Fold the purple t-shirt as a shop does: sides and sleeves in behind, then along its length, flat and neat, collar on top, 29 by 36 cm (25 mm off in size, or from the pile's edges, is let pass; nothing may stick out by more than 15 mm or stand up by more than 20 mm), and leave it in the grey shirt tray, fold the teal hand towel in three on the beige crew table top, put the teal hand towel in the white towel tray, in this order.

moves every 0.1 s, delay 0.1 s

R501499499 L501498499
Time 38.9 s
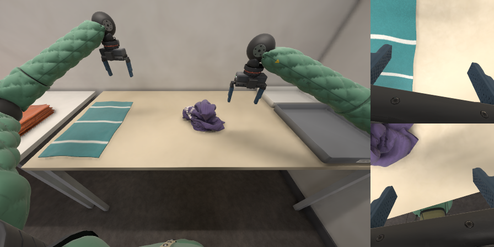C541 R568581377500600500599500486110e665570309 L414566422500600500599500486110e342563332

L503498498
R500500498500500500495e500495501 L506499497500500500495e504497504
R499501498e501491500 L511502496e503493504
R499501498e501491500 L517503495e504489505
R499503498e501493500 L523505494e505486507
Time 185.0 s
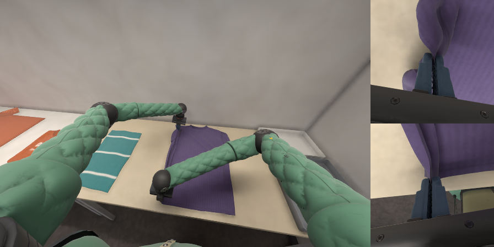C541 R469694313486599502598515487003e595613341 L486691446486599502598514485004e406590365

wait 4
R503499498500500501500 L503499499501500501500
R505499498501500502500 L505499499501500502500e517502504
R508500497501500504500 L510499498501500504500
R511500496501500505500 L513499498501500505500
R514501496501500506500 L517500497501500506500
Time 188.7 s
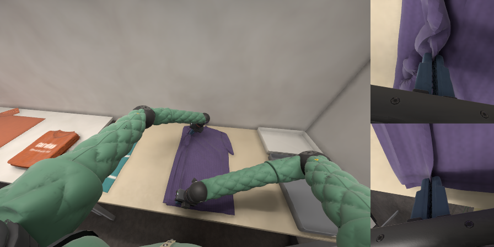C541 R490704309452588507587548488003e635621316 L513703442452588507587548487004e448597368

R501499499
R503500498
R505500498
R506499497
R507499498
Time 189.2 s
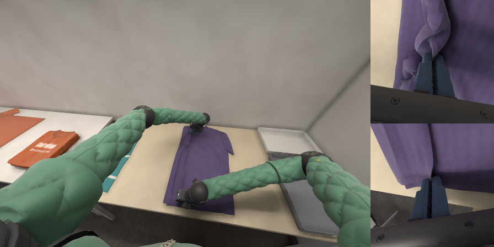C541 R491704309452588507587548488003e636620315 L513703442452588507587548487004e448597368

R508500498
R509500497
R509499497
R508499497
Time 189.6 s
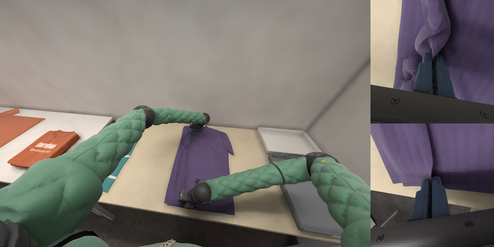C541 R495704308452588507587548488003e640619313 L513703442452588507587548487004e448597368

R508500497
R507500497
R507500497
R506499498
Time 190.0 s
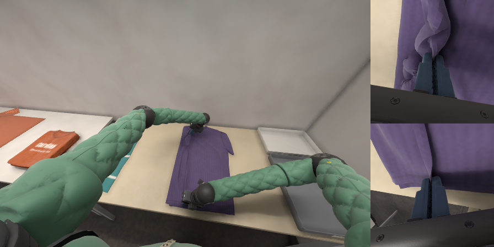C541 R498705308452588507587548488003e643618311 L513703442452588507587548487004e448597368

R504499498
hold
R500500498
hold
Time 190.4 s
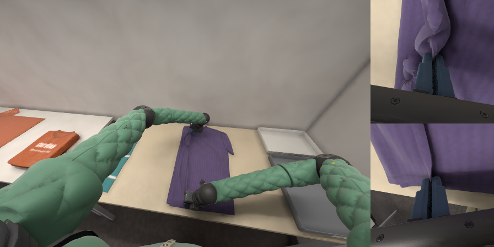C541 R500705307452588507587548488003e645617310 L513703442452588507587548487004e448597368

hold
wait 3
R498499499
hold
hold
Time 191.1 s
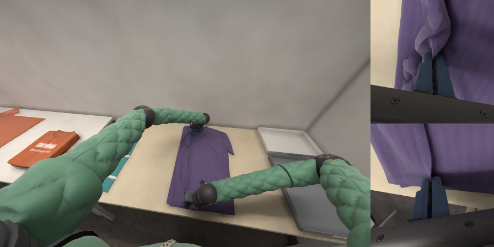C541 R500705307452588507587548488003e645618310 L513703442452588507587548487004e448597368

hold
R500498499500500500514 L500497499500500500514
R501498499500500500523 L500497499500500500522
R501497499 L501496498
R502496498500500499519e501491505 L502495498500500499518
R502494498e501489507 L503493498
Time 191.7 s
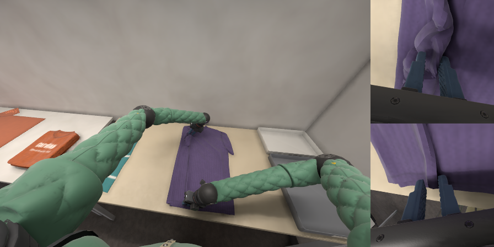C541 R501704307452588507587548488026e645617309 L513702442452588507587548487026e448597368

R503492499500500498500e501489507 L503492498500500498500
R504490499500500496500 L505490497500500496500
R506487499499500494500 L506487497499500495500
R506486499499500493500 L506485496499500494500e501497501
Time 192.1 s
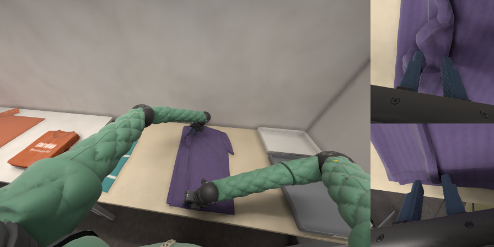C541 R503701307455589507588546488027e646614311 L515699441455589507588545487027e447595369

R507486499499500493503 L506485496499500493503e500497501
R508487499499500494500 L505486497499500493500
R508489499499500494500 L503488497499500494504
R510490502499500495500 L501488497499500494500
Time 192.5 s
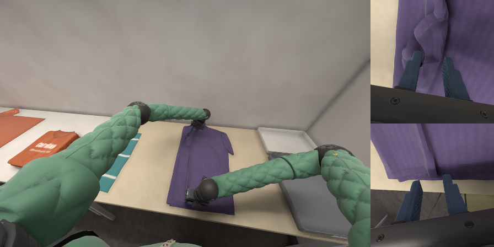C541 R506696307463593505592537487030e645609315 L518695440463593506592537486030e442592370

R511491505500500496500 L499487497499500494500
R514492509500500496500 L496488496499500494500
R516492512499500495503 L496488494499500493500
R519492516499500495500 L495487494499500493500
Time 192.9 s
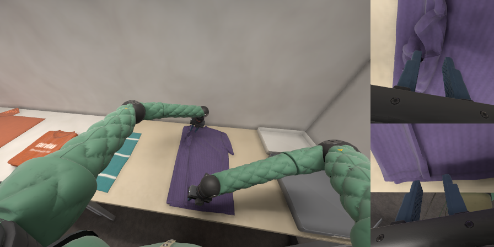C541 R511693309469595505594532487030e647603316 L518690439471596505594529486031e436591370

R521491521499500496504 L494486493499500493503
R524492524500500496500e512470501 L494487493499500493500
R526492528500500496500e511469501 L494487493499499492504e486499499
R527492531500500495500e511470499 L492488492499499493500e483499498
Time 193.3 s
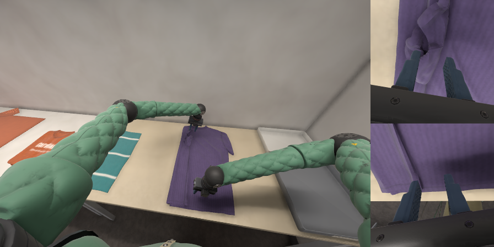C541 R520690318474597504596526486034e651593316 L517685437481598503597520485034e426589369

R529491534499500495500 L492487492499500493500
R530492535499500496500 L492490491499501493500
R531492538499500496503 L492489493499500494500
R533492540500500496500 L493490493499500495505
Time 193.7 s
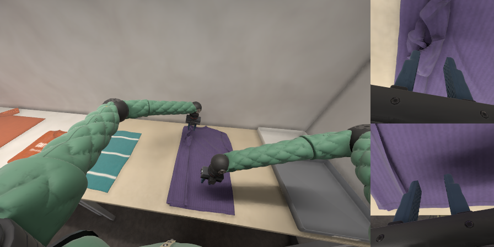C541 R532687331480598503597520486034e657581314 L514681434491600502598510485035e416587368

R533492540500500496504e507478497 L494491493499500495504
R534492541500500496500e505480498 L495492494499500495500
R534492543500500496500e503484499 L495493495499500496500
R533493543500500496500e502487500 L496495496
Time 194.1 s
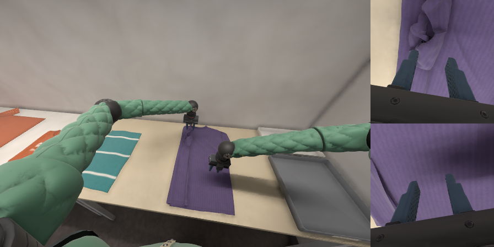C541 R547684349485599502598515486038e661572312 L511678432498600501599502485039e408587367

R535493544500500496500e500489501 L497497497500500499500
R534493544499500496505e499489503 L498497498500500499500
R534493544499500496504
R532493542500500497500
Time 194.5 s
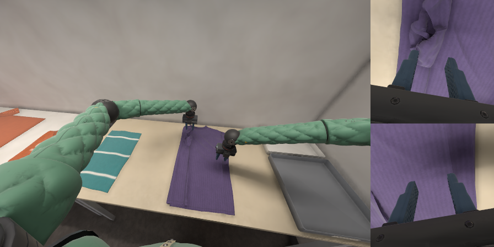C541 R561682367490599501599510486043e663566310 L511677431500600500599500485039e406587366

R532493541500500497500
R531494540500500497500
R528494538500500497500e490500511
R527494536500500497505e489500512
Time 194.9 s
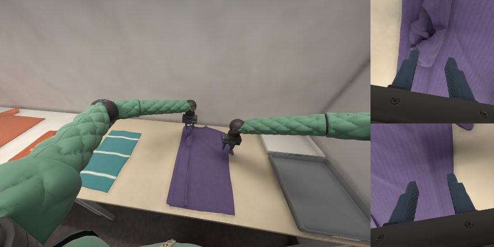C541 R575679384494600500599506486042e663564310 L510676431500600500599500485039e405587366

R525494534501500497500e489501512
R524495532e488503513 L499499499
R521495528500500498500
R518495525500500498500
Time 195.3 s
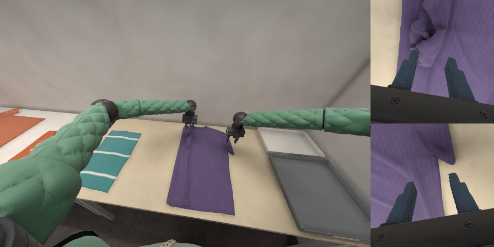C541 R586678399497600501599503486047e661562313 L510677431500600500599500485039e405587366

R516496522500500498500
R514497518
R511497514
R507497510500500499500
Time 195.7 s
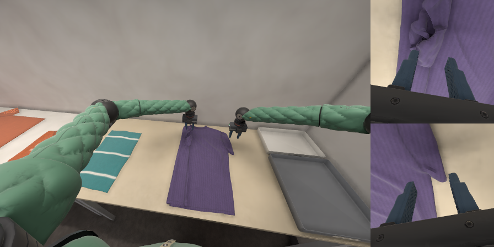C541 R593677409499600500599501486047e659562315 L510677431500600500599500485039e405587366

R504497506
hold
hold
hold
